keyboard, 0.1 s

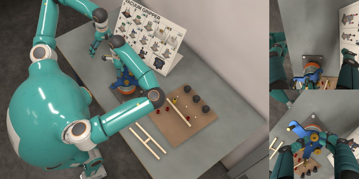R -81 1126 768, 0 100 0, 5 0 100, 27, tips 0 -22 145, 12 22 147, -12 21 146. L -168 1120 931, -1 100 0, 82 1 57, 126, tips 0 84 140, 12 -83 141, -12 -83 141. Base. Camera 1284, 0 86 51, 100 0 0

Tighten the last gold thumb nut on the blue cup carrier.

R> f1 q3 x1
